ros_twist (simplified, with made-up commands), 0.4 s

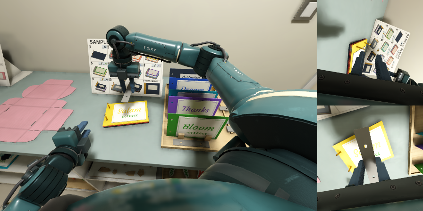R 537 -206 148, 0 1 -100, -65 -76 -1, 27. L 470 5 110, 83 -45 -34, 30 -17 94, 26. Base. Head -36 44. Camera 96 -48 486, 58 -42 -70, -59 -81 0

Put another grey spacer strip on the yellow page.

right_twist: {linear: {x: 0.073, y: 0.154, z: -0.134}, angular: {x: 0.01, y: 0.00, z: 0.37}}
right_gripper: {position: 0.017}
left_twist: {linear: {x: 0.000, y: 0.000, z: 0.000}, angular: {x: 0.00, y: 0.00, z: 0.00}}
left_gripper: {position: 0.026}
cmd_vel: {linear: {x: 0.000, y: 0.000}, angular: {z: 0.000}}
head: {pan: 0.00, tilt: 0.00}
